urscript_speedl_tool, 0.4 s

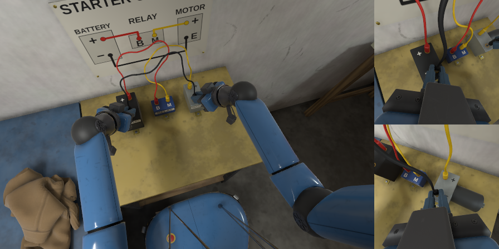R 49 673 390, -50 76 41, 63 0 78, 13. L -182 651 318, 19 77 61, 96 0 -29, 13. Base. Camera 767, 2 92 39, 100 -2 0

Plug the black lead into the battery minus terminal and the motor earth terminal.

speedl(in_tool([-0.022, -0.002, 0.027, 0.00, 0.00, 0.00]), a=5) # right
rq_move(255) # right
speedl(in_tool([-0.022, 0.002, 0.023, 0.00, 0.00, 0.00]), a=5) # left
rq_move(255) # left
set_base([0.000, 0.000, 0.000])
